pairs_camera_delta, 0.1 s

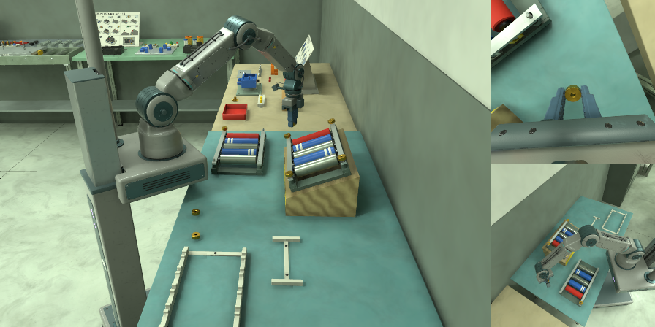R 201 -174 1851, 3 89 46, 53 -40 74, 25. Base. Camera 1637, -3 -89 -46

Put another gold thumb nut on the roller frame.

position x=-41 y=-5 z=+3 rotation rx=-0.6 ry=-16.3 rz=-8.3 grip=-10 | base forward=+0 left=+0 turn_left=+0.0
